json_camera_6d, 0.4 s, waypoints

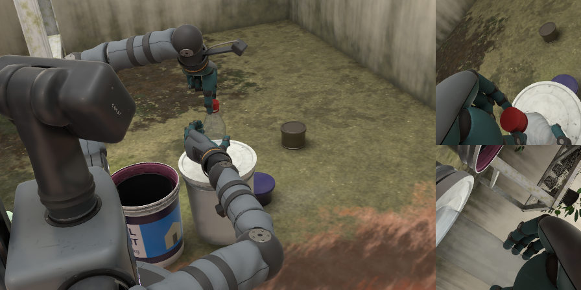R -11 -17 1168, 37 -43 82, -93 -12 36, 51, tips 15 14 125, 21 80 126, 4 80 126, -13 80 121, -27 78 109. L -16 -97 1130, 9 85 52, -12 53 -84, 17, tips 15 -25 124, 15 -69 125, 7 -45 64, -10 -42 58, -22 -42 52. Camera 927, -9 -85 -52
{"right": {"position": [-0.011, -0.017, 1.168], "rotation": [0.057, 0.897, 0.439, -0.927, -0.116, 0.358], "gripper": 0.051, "thumb": [0.015, 0.014, 0.125], "index": [0.021, 0.080, 0.126], "middle": [0.004, 0.080, 0.126], "ring": [-0.013, 0.080, 0.121], "little": [-0.027, 0.078, 0.109]}, "left": {"position": [-0.016, -0.097, 1.130], "rotation": [0.989, -0.017, -0.147, -0.116, 0.528, -0.841], "gripper": 0.017, "thumb": [0.015, -0.025, 0.124], "index": [0.015, -0.069, 0.125], "middle": [0.007, -0.045, 0.064], "ring": [-0.010, -0.042, 0.058], "little": [-0.022, -0.042, 0.052]}}

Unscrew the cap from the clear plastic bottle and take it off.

{"right": {"position": [-0.010, -0.016, 1.169], "rotation": [0.059, 0.897, 0.439, -0.926, -0.115, 0.360], "gripper": 0.036, "thumb": [0.016, 0.034, 0.122], "index": [0.021, 0.069, 0.125], "middle": [0.004, 0.074, 0.124], "ring": [-0.013, 0.077, 0.121], "little": [-0.027, 0.077, 0.109]}, "left": {"position": [-0.016, -0.097, 1.131], "rotation": [0.989, -0.017, -0.147, -0.116, 0.528, -0.841], "gripper": 0.021, "thumb": [0.015, -0.021, 0.124], "index": [0.015, -0.072, 0.125], "middle": [0.007, -0.044, 0.069], "ring": [-0.010, -0.041, 0.062], "little": [-0.022, -0.040, 0.055]}}
